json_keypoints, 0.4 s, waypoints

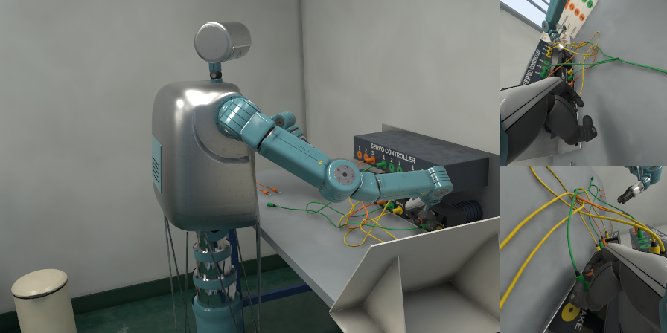R 597 -315 34, 43 7 -90, -15 99 0, 13, tips 19 26 106, 17 66 108, 6 44 67. L 449 161 111, 24 8 -97, -30 95 0, 13, tips 18 -27 107, 17 -66 108, 7 -44 74. Base. Camera -338 -1506 653, 30 92 -26, 94 -33 -7
{"right": {"points": [544.8, -323.7, 141.6, 599.2, -331.7, 33.6, 594.0, -298.7, 33.8], "thumb": [19.3, 26.4, 106.4], "index": [17.4, 65.8, 107.7], "middle": [6.4, 43.9, 66.7]}, "left": {"points": [420.2, 151.3, 227.2, 444.2, 176.3, 111.2, 454.0, 145.2, 111.1], "thumb": [17.7, -27.3, 106.5], "index": [17.3, -66.3, 107.9], "middle": [6.6, -43.6, 73.9]}, "base": [0.0, 0.0, 0.000]}

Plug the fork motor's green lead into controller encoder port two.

{"right": {"points": [406.0, -330.7, 197.2, 461.6, -319.4, 90.2, 446.4, -290.7, 90.3], "thumb": [18.0, 27.5, 106.7], "index": [17.1, 66.4, 107.8], "middle": [6.4, 43.5, 73.6]}, "left": {"points": [419.7, 151.0, 227.5, 443.9, 175.8, 111.5, 453.5, 145.2, 111.4], "thumb": [17.7, -27.4, 106.5], "index": [17.2, -66.2, 107.8], "middle": [6.6, -43.7, 74.1]}, "base": [-0.1, 0.0, 0.000]}
